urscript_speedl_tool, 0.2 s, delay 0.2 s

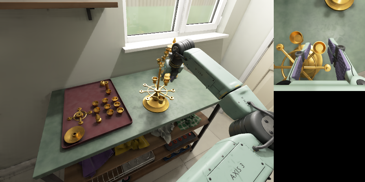R 186 372 603, -3 88 48, 100 0 6, 47. Base. Camera 520, 0 62 79, 100 0 0

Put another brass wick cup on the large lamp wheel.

speedl(in_tool([-0.137, -0.008, -0.136, -0.05, -0.04, 0.13]), a=5)
rq_move(155)
set_base([0.000, 0.000, 0.00])
